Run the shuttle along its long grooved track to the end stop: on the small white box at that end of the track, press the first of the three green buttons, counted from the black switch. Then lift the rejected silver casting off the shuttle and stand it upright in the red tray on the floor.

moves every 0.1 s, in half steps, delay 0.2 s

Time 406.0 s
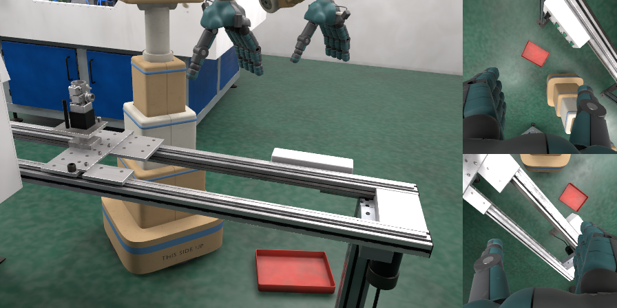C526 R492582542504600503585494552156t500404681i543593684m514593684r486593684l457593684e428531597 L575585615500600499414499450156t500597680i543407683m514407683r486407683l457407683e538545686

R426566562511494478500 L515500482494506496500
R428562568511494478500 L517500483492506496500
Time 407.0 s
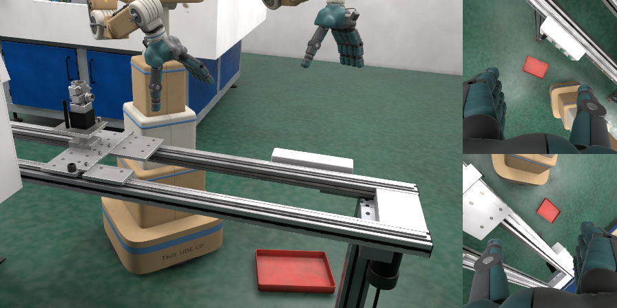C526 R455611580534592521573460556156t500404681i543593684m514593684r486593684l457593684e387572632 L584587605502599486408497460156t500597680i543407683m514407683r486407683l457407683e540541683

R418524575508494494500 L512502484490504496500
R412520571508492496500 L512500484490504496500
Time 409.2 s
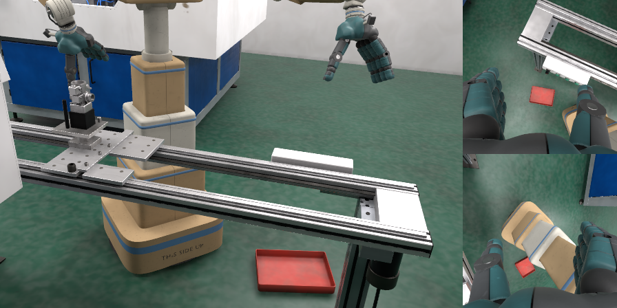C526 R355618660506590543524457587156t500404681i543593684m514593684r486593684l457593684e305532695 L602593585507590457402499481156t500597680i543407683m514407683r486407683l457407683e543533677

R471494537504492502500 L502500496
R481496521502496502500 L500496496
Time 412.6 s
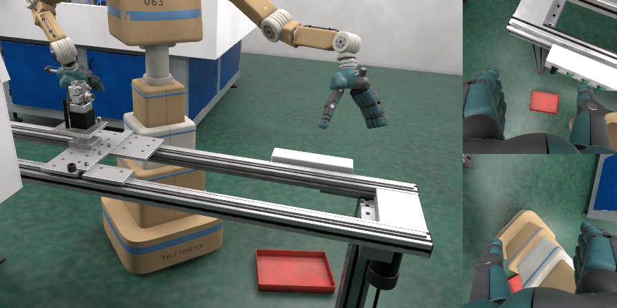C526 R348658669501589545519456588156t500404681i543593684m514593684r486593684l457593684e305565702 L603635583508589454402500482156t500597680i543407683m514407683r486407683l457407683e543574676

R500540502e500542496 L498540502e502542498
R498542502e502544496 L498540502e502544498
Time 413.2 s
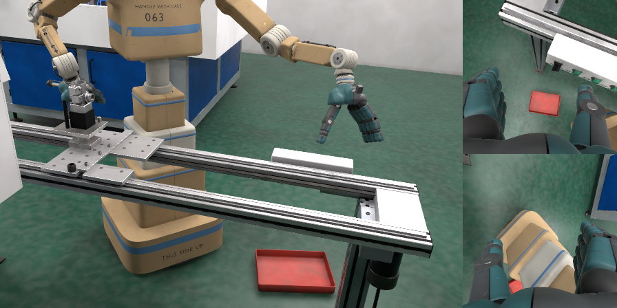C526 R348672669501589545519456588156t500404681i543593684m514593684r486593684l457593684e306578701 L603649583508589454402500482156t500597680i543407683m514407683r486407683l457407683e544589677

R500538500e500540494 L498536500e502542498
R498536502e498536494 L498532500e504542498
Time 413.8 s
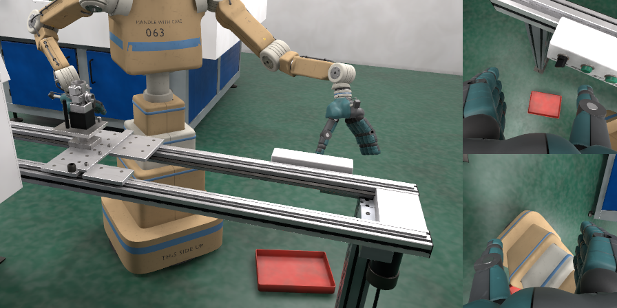C526 R348683669501589545519456588156t500404681i543593684m514593684r486593684l457593684e305588700 L603660584508589454402500482156t500597680i543407683m514407683r486407683l457407683e545603678

hold
hold
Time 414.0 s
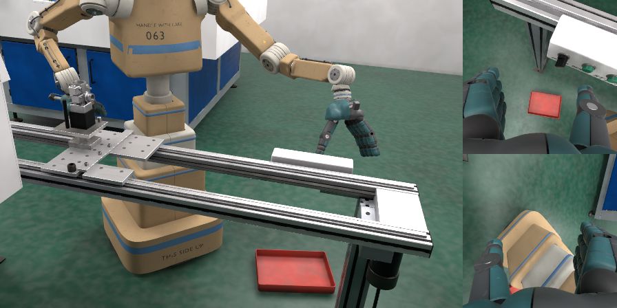C526 R348684668502589545519456588156t500404681i543593684m514593684r486593684l457593684e304588700 L603661583509588454402500482156t500597680i543407683m514407683r486407683l457407683e545604678

hold
hold
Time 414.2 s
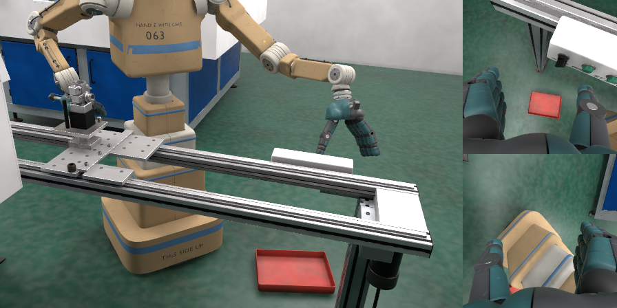C526 R348684668502590545519456588156t500404681i543593684m514593684r486593684l457593684e304588700 L603661583509588454402500482156t500597680i543407683m514407683r486407683l457407683e545604678

L500500488
L501504474
L497504470
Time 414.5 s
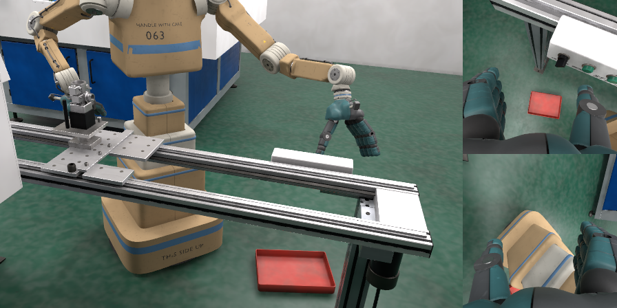C526 R348684668502590545519456588156t500404681i543593684m514593684r486593684l457593684e304588700 L603661583509588454402500482156t500597680i543407683m514407683r486407683l457407683e545603676

L495500476
L495496482
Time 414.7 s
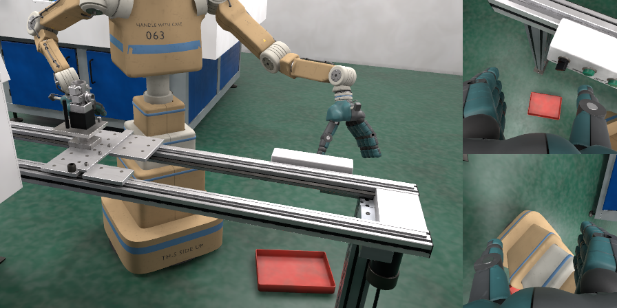C526 R348684668501590545519456588156t500404681i543593684m514593684r486593684l457593684e305588700 L603662580508588454402500482156t500597680i543407683m514407683r486407683l457407683e544600672

L495496484
L493496484
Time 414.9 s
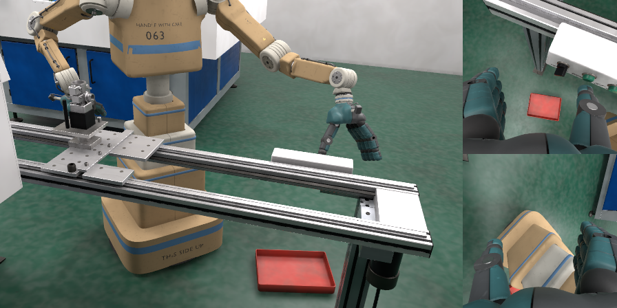C526 R348684668501590545519456588156t500404681i543593684m514593684r486593684l457593684e305588700 L603662577508589454402500482156t500597680i543407683m514407683r486407683l457407683e544599670

L492496486
L494496486
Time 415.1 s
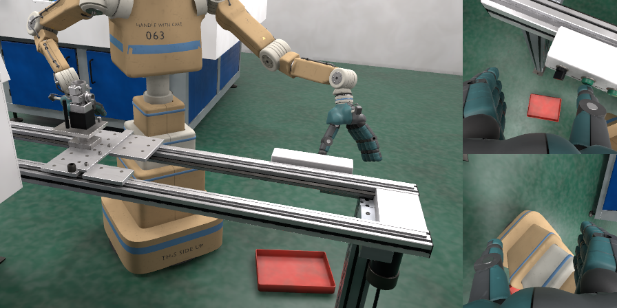C526 R348684668501590545519456588156t500404681i543593684m514593684r486593684l457593684e305588700 L603662575508589454402500482156t500597680i543407683m514407683r486407683l457407683e544598668

L494496486
hold
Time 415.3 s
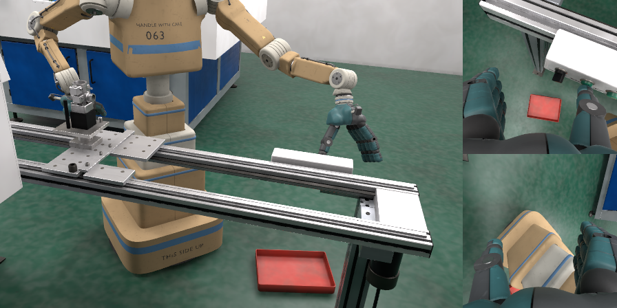C526 R348684668501590545519456588156t500404681i543593684m514593684r486593684l457593684e305588700 L602662574508589454401500483156t500596680i543407683m514407683r486407683l457407683e543597666

L494496492
L498496506
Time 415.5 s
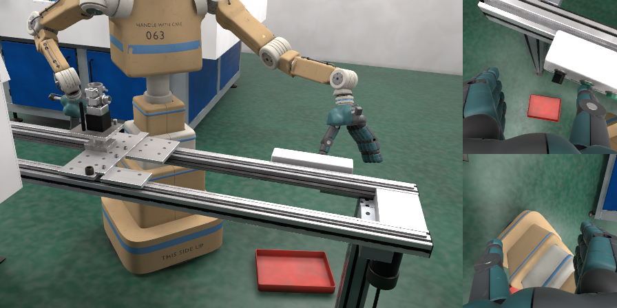C526 R348684668501590544519456588156t500404681i543593684m514593684r486593684l457593684e305589700 L602662574507589455401500484156t500596681i543407683m514407683r486407683l457407683e543596666

L503496522
L509496540
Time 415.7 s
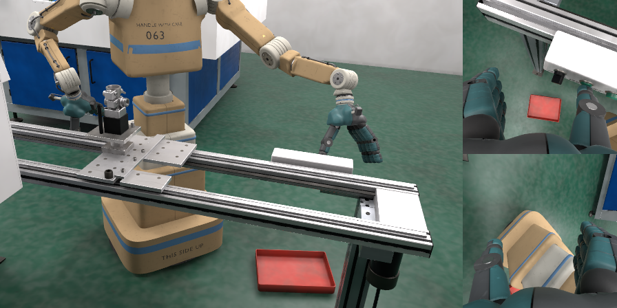C526 R348684668501590545519456588156t500404681i543593684m514593684r486593684l457593684e305589700 L602662574507589454401500484156t500596681i543407683m514407683r486407683l457407683e544597667

L510498548t500501499
L509498544
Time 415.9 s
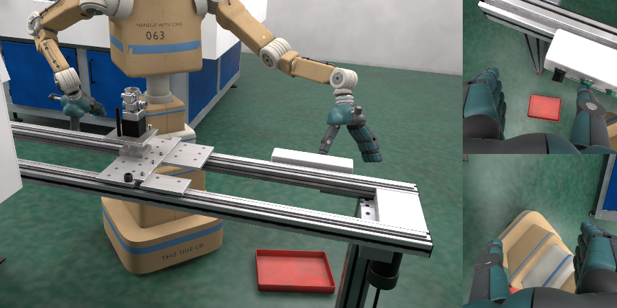C526 R348684668502589545519456588156t500404681i543593684m514593684r486593684l457593684e305589700 L603662576508589454401500483156t500596681i543407683m514407683r486407683l457407683e544600671

L505496530
L502496514
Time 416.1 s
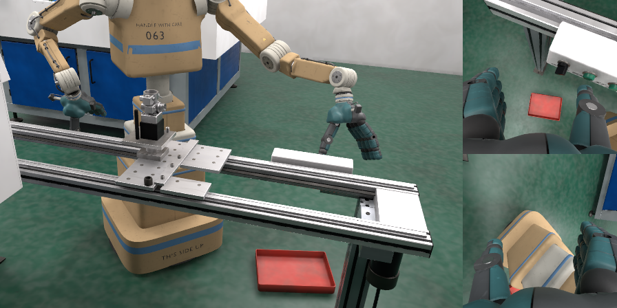C526 R348684668502589545519456588156t500404681i543593684m514593684r486593684l457593684e304588700 L604662581509589454402501482156t500596680i543407683m514407683r486407683l457407683e545602676

hold
hold
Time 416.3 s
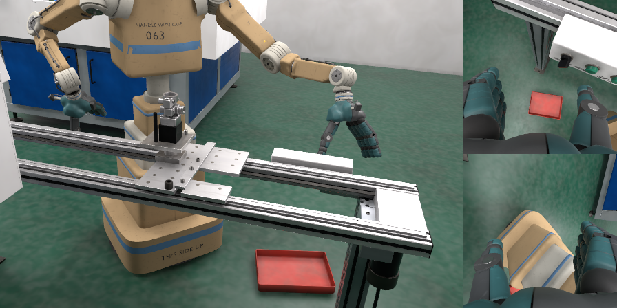C526 R348684668501590545519456588156t500404681i543593684m514593684r486593684l457593684e305589700 L605662584509588454402500482156t500596680i543407683m514407683r486407683l457407683e546603677

hold
hold
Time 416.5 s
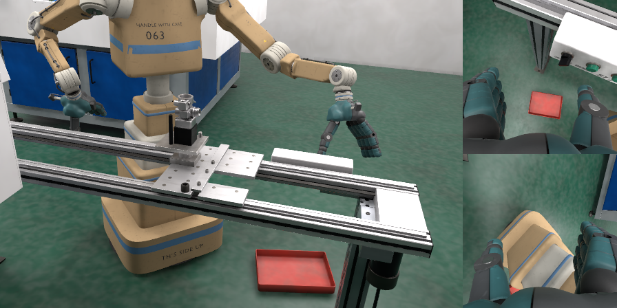C526 R348684668501590545519456588156t500404681i543593684m514593684r486593684l457593684e305589700 L605662584508588454402500482156t500596680i543407683m514407683r486407683l457407683e546603677

L500498502
hold
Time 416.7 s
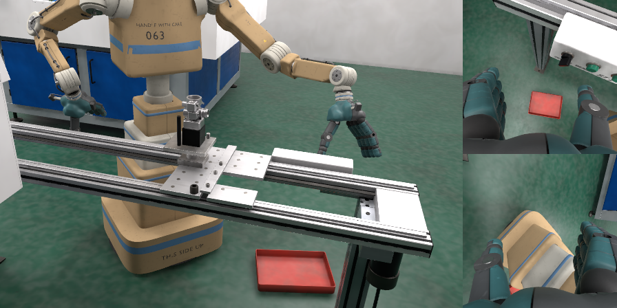C526 R348684668501590545519456588156t500404681i543593684m514593684r486593684l457593684e305589700 L605662584508588454402500482156t500596680i543407683m514407683r486407683l457407683e546603677

L498496502
hold
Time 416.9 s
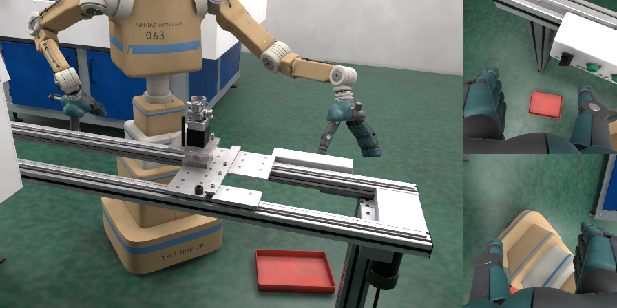C526 R348684668501590545519456588156t500404681i543593684m514593684r486593684l457593684e305589700 L605662584508589454402500482156t500596680i543407683m514407683r486407683l457407683e546603677

hold
hold
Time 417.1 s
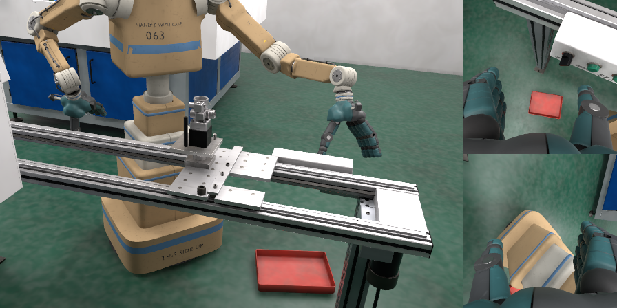C526 R348684668501590545519456588156t500404681i543593684m514593684r486593684l457593684e305589700 L605662584508588454402500482156t500596680i543407683m514407683r486407683l457407683e546603677

hold
hold
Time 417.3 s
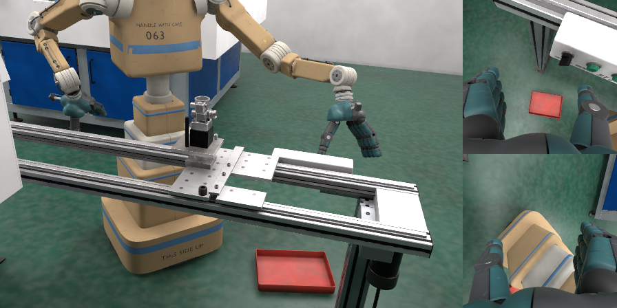C526 R348684668501590545519456588156t500404681i543593684m514593684r486593684l457593684e305589700 L605662584508588454402500482156t500596680i543407683m514407683r486407683l457407683e546603677

L484478502500508500500t500496500i500503500m500503500r500503500l500503500
L468458501498516502500t500490500i500509500m500509500r500509500l500509500
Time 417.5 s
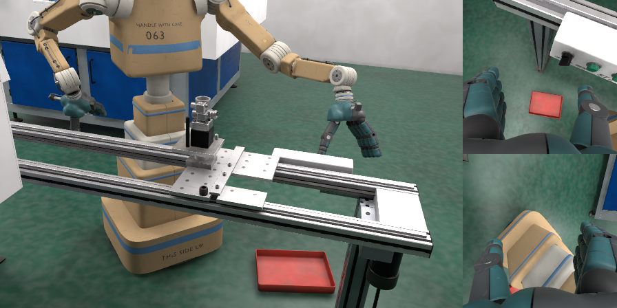C526 R348684668501590545519456588156t500404681i543593684m514593684r486593684l457593684e305589700 L605662584508588454402500482156t500596680i543407683m514407683r486407683l457407683e546603677

L448434498498526504500t500487500i500512500m500512500r500512500l500512500
L432422494498532504500t500488500i500511500m500511500r500511500l500511500
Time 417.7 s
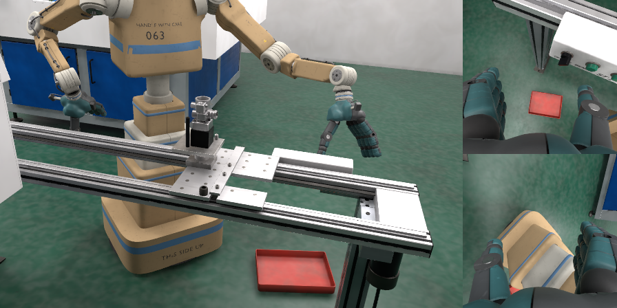C526 R348684668501589545519456588156t500404681i543593684m514593684r486593684l457593684e305589700 L603660584507588454401500486156t500594680i543409684m514409684r486409684l457409684e546604679

L420422484498534504500t500489500i500511500m500511500r500511500l500511500
L415428477498534506500t500489500i500511500m500511500r500511500l500511500
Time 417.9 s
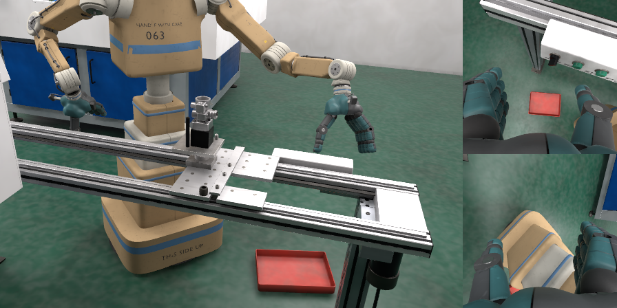C526 R348684668501590545519456588156t500404681i543593684m514593684r486593684l457593684e305589700 L597652584501588452400499496144t500587681i543417684m514417684r486417684l457417684e547604681

L409434469498532506500t500489500i500511500m500511500r500511500l500511500
L407440465498532506500t500489500i500511500m500511500r500511500l500511500
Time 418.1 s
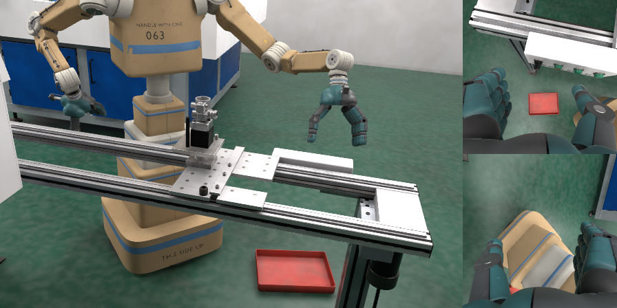C526 R348684668501590545519456588156t500404681i543593684m514593684r486593684l457593684e305589700 L588645582495588452400498508132t500581681i543423684m514423684r486423684l457423684e546603680

L403444463496532506500t500489500i500511500m500511500r500511500l500511500
L405446461496530506500t500489500i500510500m500510500r500510500l500510500
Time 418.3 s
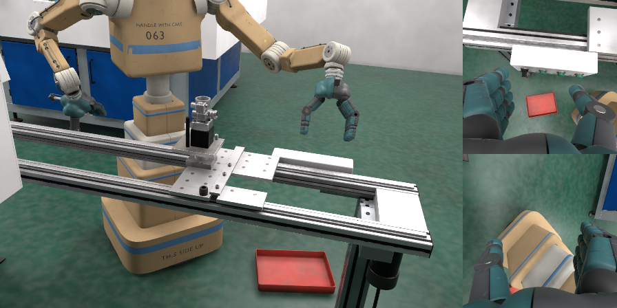C526 R348684668501590545519456588156t500404681i543593684m514593684r486593684l457593684e305589700 L579638578488587452402497519119t500575681i543430684m514430684r486430684l457430684e545603676

L403450459496530506500t500498500i500500499m500500499r500500499l500500499
L405450459496528504500t500488500i500504500m500504500r500504500l500504500
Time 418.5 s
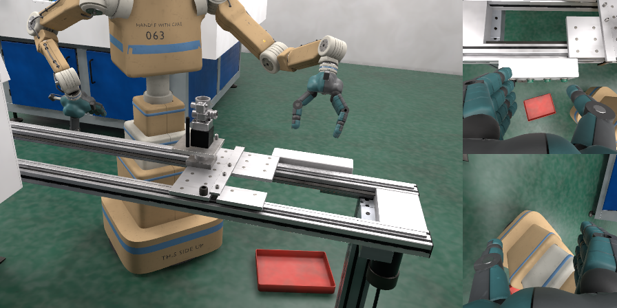C526 R348684668501590545519456588156t500404681i543593684m514593684r486593684l457593684e305589700 L569633574481586453405496530107t500569681i543436684m514436684r486436684l457436684e543603672

L403452463496528504500t500497500
L405452465496528504500t500496499i500504500m500504500r500504500l500504500
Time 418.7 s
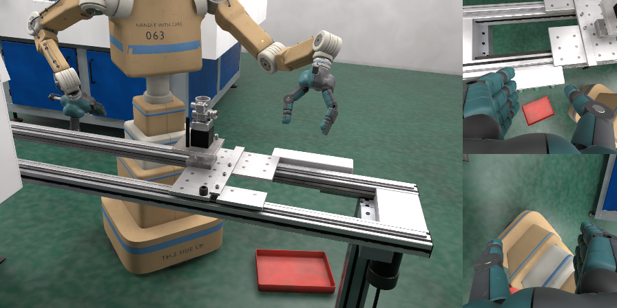C526 R348684668501590545519456588156t500404681i543593684m514593684r486593684l457593684e305589700 L559628570475585454408495540102t500566681i543438683m514438683r486438683l457438683e540602667

L405452467494528504500t500493500i500504500m500504500r500504500l500504500
L405452469494528504500t500481499i500508500m500508500r500508500l500508500
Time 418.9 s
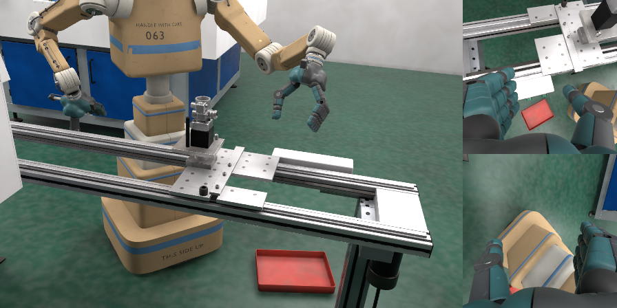C526 R348684668501589545519456588156t500404681i543593684m514593684r486593684l457593684e305589700 L548623566469584455413494549096t500562681i543441684m514441684r486441684l457441684e537601662

L403452469494528504500t500501500i500501500m500501500r500501500l500501500
L403450471494526502500i500498500m500498500r500498500l500498500
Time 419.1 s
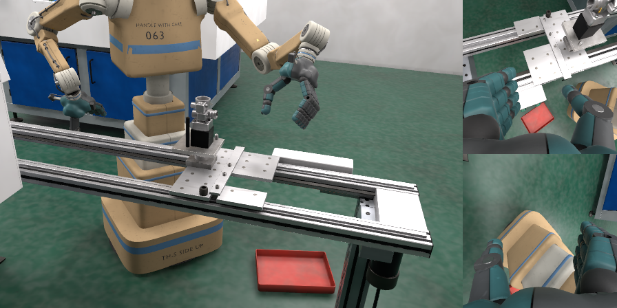C526 R348684668501589545519456588156t500404681i543593684m514593684r486593684l457593684e305589700 L538618562464583457419495558091t500559681i543443684m514443684r486443684l457443684e533600657

L405452473494526502500t500508500
L405450475494526504500
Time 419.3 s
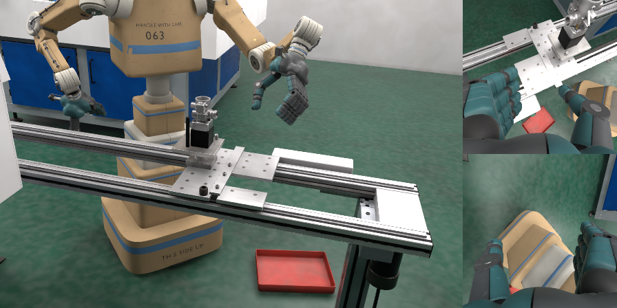C526 R348684668501589545519456588156t500404681i543593684m514593684r486593684l457593684e305589700 L528613558459581459425496566084t500554681i543445684m514445684r486445684l457445684e529598652

L403450475494526504500
L405452477494526502500
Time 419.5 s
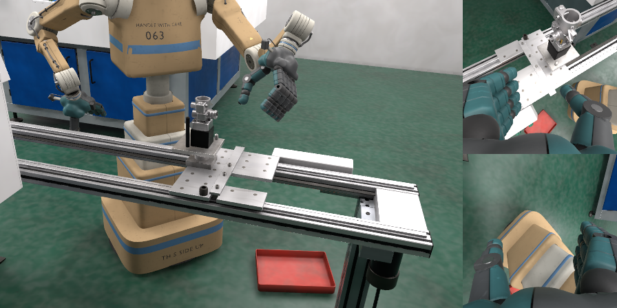C526 R348684668502589545519456588156t500404681i543593684m514593684r486593684l457593684e305589700 L517608555455580461432497573091t500559681i543443684m514443684r486443684l457443684e525595647

L417458479494522502500
L434466486496516502500t500501500
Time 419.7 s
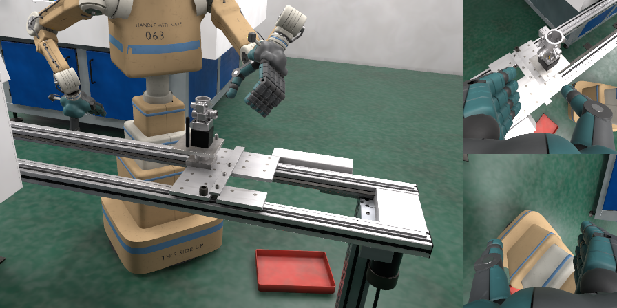C526 R348684668502589545519456588156t500404681i543593684m514593684r486593684l457593684e305589700 L507603552451579464439498579092t500560681i543442684m514442684r486442684l457442684e520593643

L454474493496512502500
L468480495496508500500
